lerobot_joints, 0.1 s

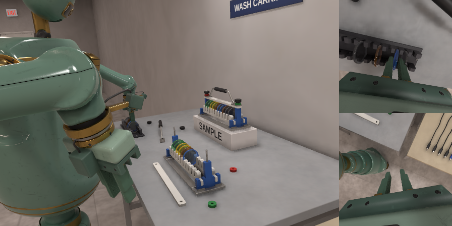R joints 93 92 -83 137 -109 90 136, 329 -317 202, 14 27 -95, 88 -48 0, 26. L joints 82 128 -109 111 107 -69 27, 117 607 60, 0 0 -100, 43 -90 0, 14. Torso joints 356. Base. Camera 466 -705 434, -11 96 -24, 99 9 -8
{"right_j1.pos": 92.6, "right_j2.pos": 92.4, "right_j3.pos": -83.2, "right_j4.pos": 137.1, "right_j5.pos": -108.7, "right_j6.pos": 89.7, "right_j7.pos": 136.3, "right_grip.pos": 23, "left_j1.pos": 81.7, "left_j2.pos": 127.7, "left_j3.pos": -108.9, "left_j4.pos": 110.9, "left_j5.pos": 106.7, "left_j6.pos": -69.1, "left_j7.pos": 26.8, "left_grip.pos": 13, "t1.pos": 356.4, "forward.pos": 0.0, "left.pos": 0.0, "turn_left.pos": 0.0}

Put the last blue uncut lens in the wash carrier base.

{"right_j1.pos": 92.6, "right_j2.pos": 92.4, "right_j3.pos": -83.2, "right_j4.pos": 137.1, "right_j5.pos": -108.7, "right_j6.pos": 89.7, "right_j7.pos": 136.3, "right_grip.pos": 23, "left_j1.pos": 81.9, "left_j2.pos": 128.1, "left_j3.pos": -108.9, "left_j4.pos": 111.1, "left_j5.pos": 107.0, "left_j6.pos": -68.9, "left_j7.pos": 26.2, "left_grip.pos": 0, "t1.pos": 356.4, "forward.pos": 0.0, "left.pos": 0.0, "turn_left.pos": 0.0}
